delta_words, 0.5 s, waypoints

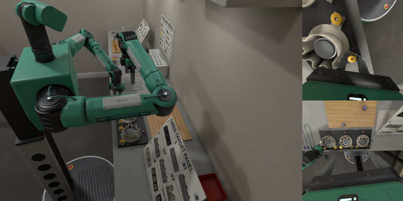R -100 533 875, 0 100 0, 34 0 -94, 110. L -230 882 1140, 0 100 0, -95 0 30, 32. Base. Camera 900, 2 62 78, 100 -3 0

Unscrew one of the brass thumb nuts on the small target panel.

R right 0 tipaway 0 L right 1 up 1 away 1 cw 63
